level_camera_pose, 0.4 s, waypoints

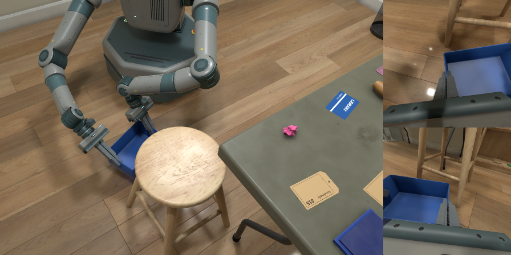R -240 1134 667, 71 53 -46, -55 0 -84, 3. L -105 1149 838, 42 87 -27, -55 0 -84, 3. Camera 1295, 5 79 61, 100 -6 0
R440783417571553454445500416003 L474787459542587473445500416003

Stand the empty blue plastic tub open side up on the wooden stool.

R437746418564553444434500425000 L477750456536587467433499426000
